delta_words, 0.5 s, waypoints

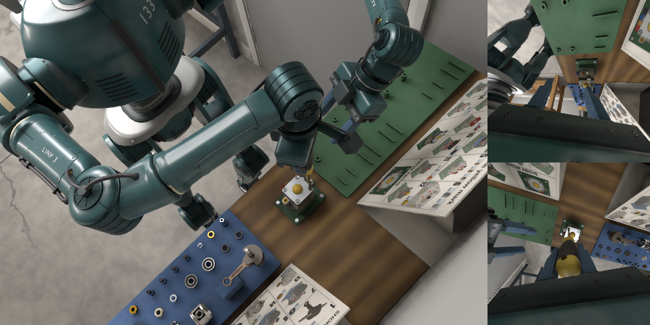R -24 649 295, 0 100 0, -32 0 -95, 33. L 28 728 400, -55 81 -20, 35 0 -94, 60. Base. Camera 888, -18 89 41, 98 20 0

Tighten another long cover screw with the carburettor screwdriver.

R right 2 down 2 away 1 cw 57 close 33 L right 0 B500500500
